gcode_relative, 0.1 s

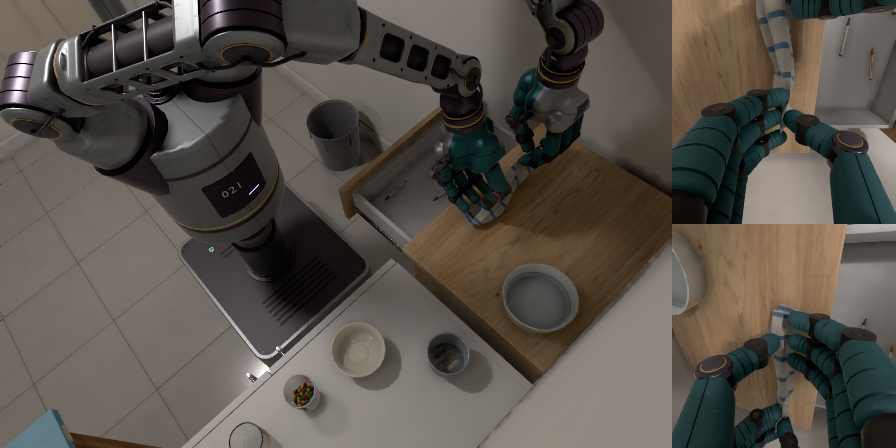R 591 421 216, 30 1 -96, -96 0 -30, 10, tips 0 -21 232, 37 18 234, 0 18 234, -37 18 234. L 599 602 245, 0 0 -100, -100 1 0, 0, tips 0 14 230, 37 -6 233, 0 -14 236, -37 -7 232. Camera 924 -135 1220, -46 22 -86, 65 74 -15

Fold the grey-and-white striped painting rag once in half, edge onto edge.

T1 G91 G1 X9.0 Y3.0 Z-6.9
